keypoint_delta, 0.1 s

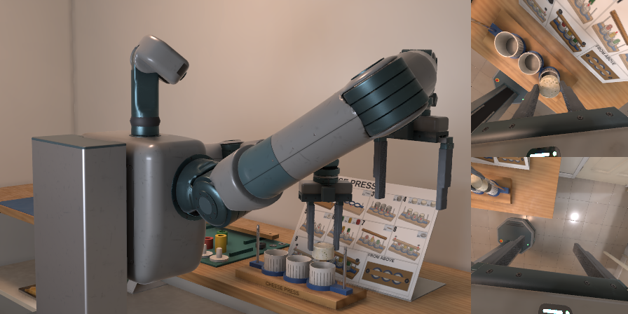R 352 262 1313, 0 100 0, 70 0 -72, 128. L 230 458 1664, 0 100 0, 100 0 8, 55. Base. Camera 592, 0 14 99, 100 -1 0

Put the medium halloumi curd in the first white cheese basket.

R500500500499500500499500500 L500506500495501500506501501 B500500500
